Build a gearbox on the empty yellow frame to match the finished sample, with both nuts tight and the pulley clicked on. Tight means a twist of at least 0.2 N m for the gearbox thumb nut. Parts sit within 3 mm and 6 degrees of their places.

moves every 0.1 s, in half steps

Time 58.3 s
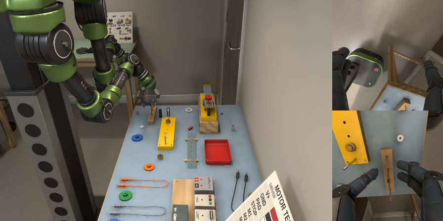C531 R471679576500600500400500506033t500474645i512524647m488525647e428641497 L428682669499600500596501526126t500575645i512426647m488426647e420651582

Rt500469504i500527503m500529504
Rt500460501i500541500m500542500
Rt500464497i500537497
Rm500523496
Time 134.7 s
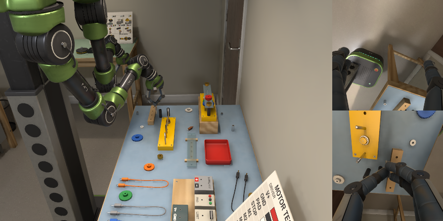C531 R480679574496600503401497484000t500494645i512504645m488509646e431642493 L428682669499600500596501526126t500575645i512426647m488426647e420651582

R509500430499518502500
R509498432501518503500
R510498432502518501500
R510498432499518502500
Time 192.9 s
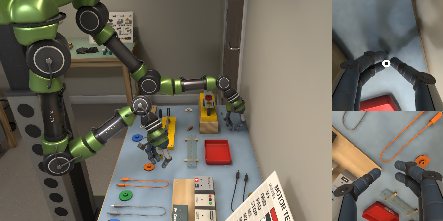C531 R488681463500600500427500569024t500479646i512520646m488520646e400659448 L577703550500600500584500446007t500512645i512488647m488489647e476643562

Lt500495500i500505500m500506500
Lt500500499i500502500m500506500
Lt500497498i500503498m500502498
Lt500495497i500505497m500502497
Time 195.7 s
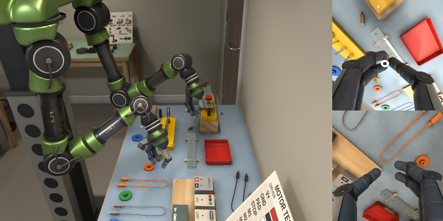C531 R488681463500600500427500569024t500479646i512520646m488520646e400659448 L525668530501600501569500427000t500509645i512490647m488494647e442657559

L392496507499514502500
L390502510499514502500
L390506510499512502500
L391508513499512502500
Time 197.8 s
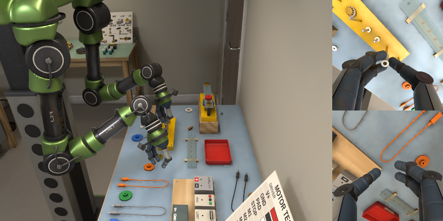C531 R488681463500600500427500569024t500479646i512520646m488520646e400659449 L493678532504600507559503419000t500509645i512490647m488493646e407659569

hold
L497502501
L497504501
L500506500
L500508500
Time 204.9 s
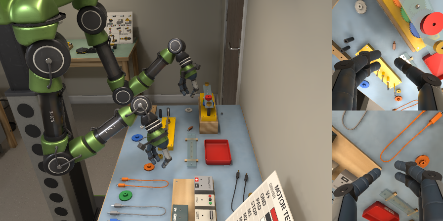C531 R488681463500600500427500569024t500479646i512520646m488520646e400659449 L525662568501600504566502425023t500520645i512480647m488480647e441658567

L597478578499524502500
L602484572499528502500
L608490563500530500500
L610494553500532500500
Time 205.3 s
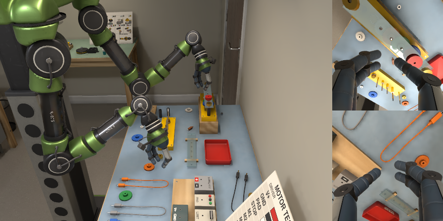C531 R488681463500600500427500569024t500479646i512520646m488520646e400659448 L543660580500600504553503415023t500520645i512480647m488480647e461651574

L614496544498534499500
L615500541498536499500
L613506537498538499500
L592524530500540500500
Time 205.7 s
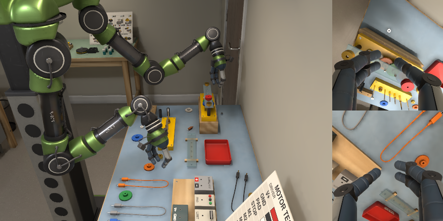C531 R488681463500600500427500569024t500479646i512520646m488520646e400659448 L563660587500600502533502406023t500520645i512480647m488480647e478639580

L567544521500542500500
L536566512499542497500
L514580504499542497500
L501596498499538497500
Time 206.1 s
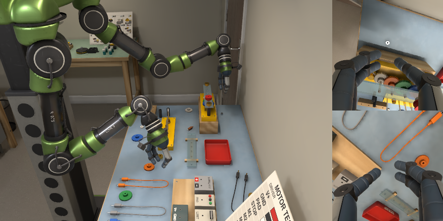C531 R488681463500600500427500569024t500479646i512520646m488520646e400659448 L570672590500600501508501400023t500520645i512480647m488480647e486632583

L495604496498532499500
L493602497500522500500
L491588496
L493568497500504500500
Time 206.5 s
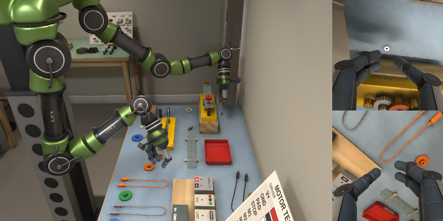C531 R488681463500600500427500569024t500479646i512520646m488520646e400659448 L569689589500600501496501400023t500520645i512480647m488480647e486631582

L494548499498500499500
L496526500
hold
hold
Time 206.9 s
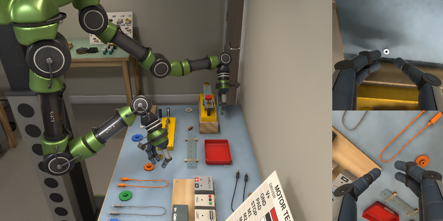C531 R488681463500600500427500569024t500479646i512520646m488520646e400659448 L569694589500600500496500400023t500520645i512480647m488480647e486631583

hold
L498498499
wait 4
L496496498
hold
hold
hold
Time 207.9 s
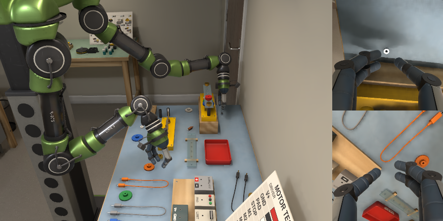C531 R488681463500600500427500569024t500479646i512520646m488520646e400659448 L569694589501600500496500400023t500520645i512480647m488480647e486632583

hold
L499504497
L499508497
L499512497
L498512499
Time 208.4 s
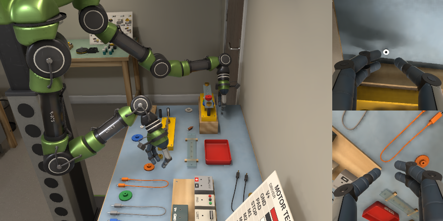C531 R488681463500600500427500569024t500479646i512520646m488520646e400659448 L569696589500600500496500400023t500520645i512480647m488480647e486631583

L498512499
L498512499
L498512499
L499510497
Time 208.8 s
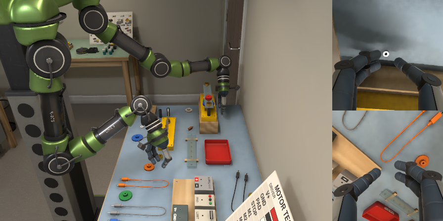C531 R488681463500600500427500569024t500479646i512520646m488520646e400659448 L569698589500600500496500400023t500520645i512480647m488480647e487631583

L499510497
L499510497
L498512499
L498512499
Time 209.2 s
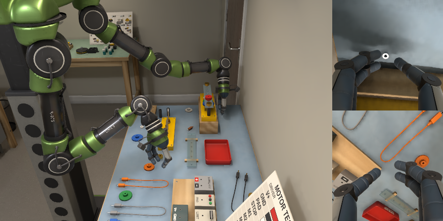C531 R488681463500600500427500569024t500479646i512520646m488520646e400659448 L569701589500600500496500400023t500520645i512480647m488480647e487630583

L498512499
L498512499
L496514498
L496512498
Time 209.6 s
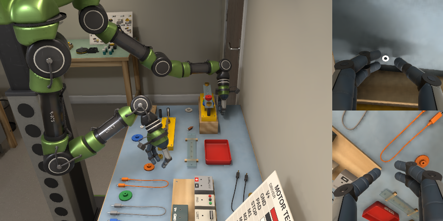C531 R488681463500600500427500569024t500479646i512520646m488520646e400659448 L569703589500600500496500400023t500520645i512480647m488480647e488630583

L498512499
L499512497
L499510497
L499508497
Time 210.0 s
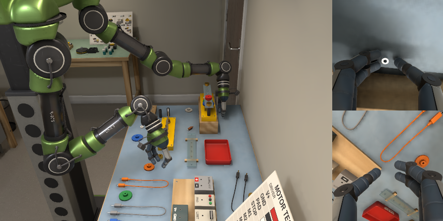C531 R488681463500600500427500569024t500479646i512520646m488520646e400659448 L569706589500600500496500400023t500520645i512480647m488480647e489629583

hold
hold
hold
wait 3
Lt500495500i500505500m500505500
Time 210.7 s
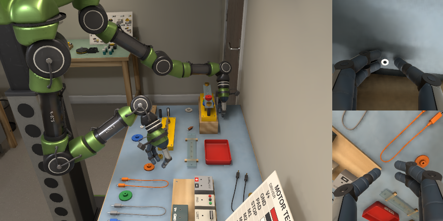C531 R488681463500600500427500569024t500479646i512520646m488520646e400659448 L569706589501600500496500400023t500520645i512481647m488481647e489628583

hold
Li500505500m500505500
Lt500495500i500506500m500505500
Lt500495500i500506500m500505500
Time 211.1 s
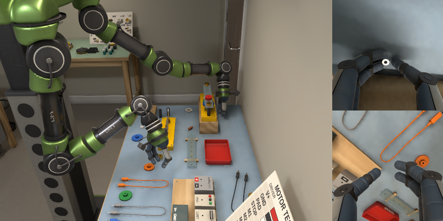C531 R488681463500600500427500569024t500479646i512520646m488520646e400659448 L569706589501600500496500400011t500514645i512485647m488487647e489628583

L496500498t500495500i500506500m500505500
Lt500495500i500506499m500505500
Lt500495500i500506499m500505500
Lt500501500i500503500m500505500
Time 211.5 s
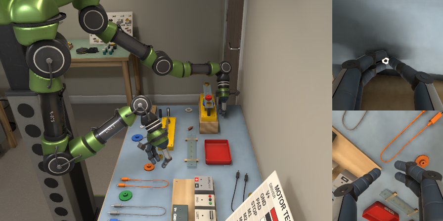C531 R488681463500600500427500569024t500479646i512520646m488520646e400659448 L569706589501600500496500400003t500510646i512490647m488491647e489628583

L496500498t500497499i500502499m500502499
Lt500495497i500504498m500503498
hold
Lt500493497i500505498m500503498
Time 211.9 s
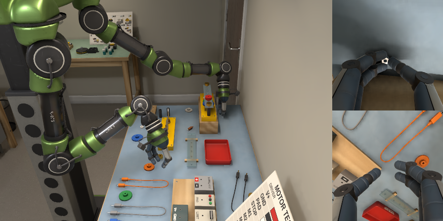C531 R488681463500600500427500569024t500479646i512520646m488520646e400659448 L569706589501600500496500400000t500509645i512490647m488493646e489628583

Lt500495498m500502499
Lt500495499
Lt500496499i500504499m500501500
Lt500497499m500500501
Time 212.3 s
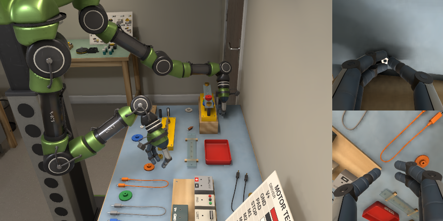C531 R488681463500600500427500569024t500479646i512520646m488520646e400659448 L569706589501600500496500400000t500509645i512490647m488493646e489628583

hold
Lm500501500
Lt500496498i500505498m500502499
Lt500495498
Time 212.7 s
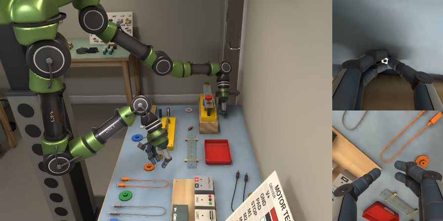C531 R488681463500600500427500569024t500479646i512520646m488520646e400659448 L569706589501600500496500400000t500509645i512490647m488493646e489628583

hold
Lt500496499
L498496499
L496494498
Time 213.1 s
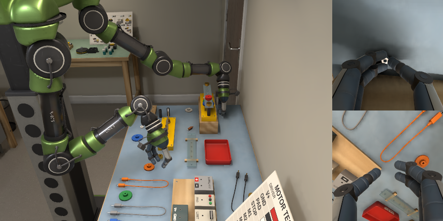C531 R488681463500600500427500569024t500479646i512520646m488520646e400659448 L569706589500600500496500400000t500509645i512490647m488494646e489628583

L498490499t500497499m500500499
L498484499m500500499
L500478500m500501500
L501472498m500500501
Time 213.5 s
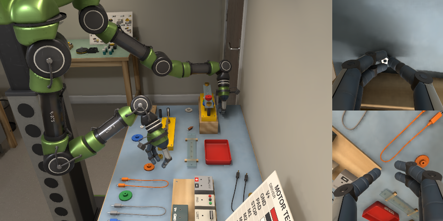C531 R488681463500600500427500569024t500479646i512520646m488520646e400659448 L569704589501600500496500400000t500509645i512490647m488493646e488629583

L503468499
L503464497
L501466498
L499470497
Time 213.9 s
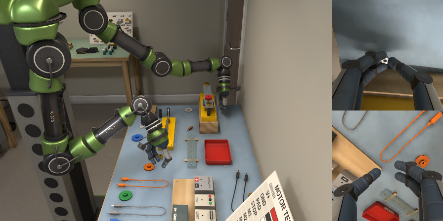C531 R488681463500600500427500569024t500479646i512520646m488520646e400659448 L570698589501600500496500400000t500509645i512490647m488493647e488630583

L498480499
L498488499
hold
hold
hold
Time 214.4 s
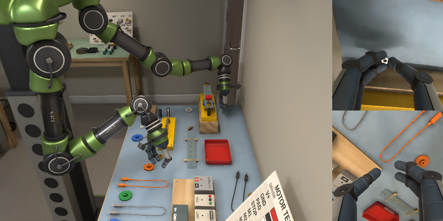C531 R488681463500600500427500569024t500479646i512520646m488520646e400659448 L570696589500600500496500400000t500509645i512490647m488493647e488630583

L498478499
L498456499i500504499m500501499
L500424500
L499402497500498500500
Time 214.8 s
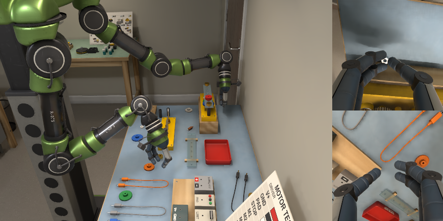C531 R488681463500600500427500569024t500479646i512520646m488520646e400659448 L570690589501600500496500400000t500509645i512490647m488493646e487630583

L499390497500492500500
L499388497500482500500i500506498
L498398499500470500500t500496498m500501499
L494408499500462500500t500495498m500502500
